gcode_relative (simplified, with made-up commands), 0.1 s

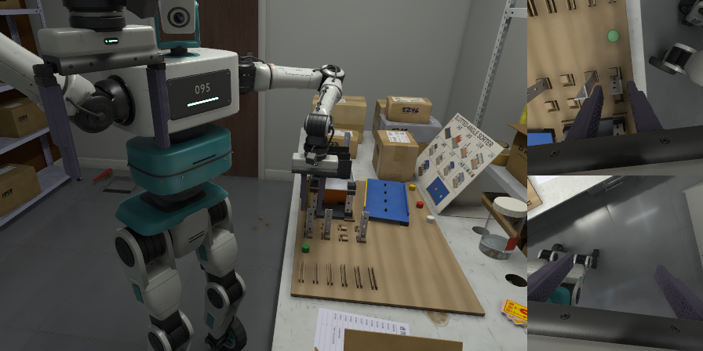R 371 -348 488, 0 0 -100, 0 -100 0, 128. L 337 239 121, -1 0 -100, -85 -53 1, 38. Base. Camera 833 -583 684, -58 69 -44, 77 64 1

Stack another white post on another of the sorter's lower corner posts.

T2 G91 G1 X-0.4 Y0.4 Z-6.7 A0.1 B-0.4 C0.0 S0.2
